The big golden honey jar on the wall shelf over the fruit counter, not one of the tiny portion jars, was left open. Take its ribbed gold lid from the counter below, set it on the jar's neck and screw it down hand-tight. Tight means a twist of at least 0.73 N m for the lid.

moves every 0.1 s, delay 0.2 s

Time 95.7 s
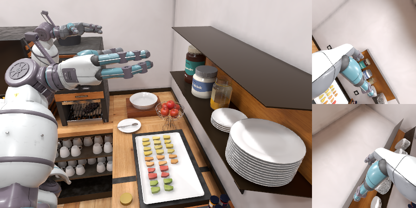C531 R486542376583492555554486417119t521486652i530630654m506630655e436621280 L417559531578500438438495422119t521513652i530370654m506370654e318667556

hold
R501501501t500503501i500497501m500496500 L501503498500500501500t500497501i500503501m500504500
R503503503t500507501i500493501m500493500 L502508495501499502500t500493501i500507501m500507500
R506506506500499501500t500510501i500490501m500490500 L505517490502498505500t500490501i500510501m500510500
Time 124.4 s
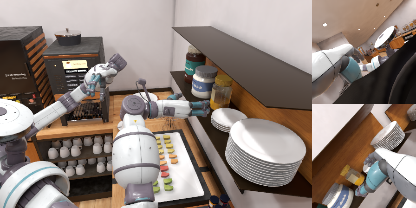C531 R539605430559518578580500439100t521498653i529618655m505618655e489653306 L429628482482577439521564574100t522502654i530382655m506382655e364674543

hold
hold
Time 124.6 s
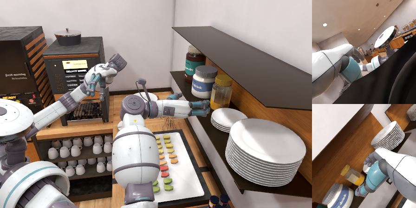C531 R539605430560518578580500439100t521498653i529618655m505618655e489653306 L429628482482577439521564574100t522502654i530382655m506382655e364674543

R500500500
hold
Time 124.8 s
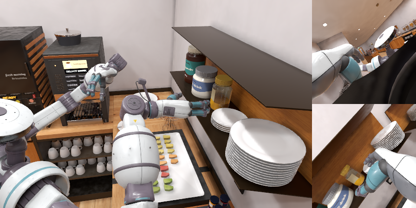C531 R539605430559518578580501439100t521498653i529618655m505618655e489653306 L429628482482577439521564574100t522502654i530382655m506382655e364674543

hold
hold
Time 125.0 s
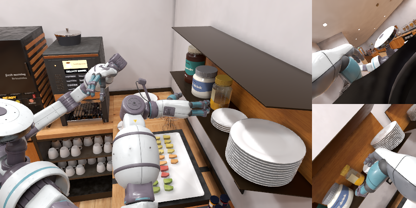C531 R539605430559518578580501439100t521498653i529618655m505618655e489653306 L429628482482577439521564574100t522502654i530382655m506382655e364674543

hold
hold
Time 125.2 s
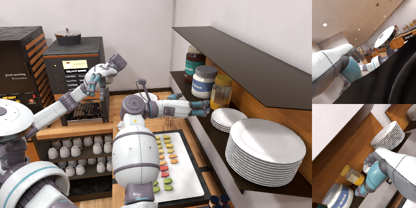C531 R539605430559518578580501439100t521498653i529618655m505618655e489653306 L429628482482577439521564574100t522502654i530382655m506382655e364674543

done
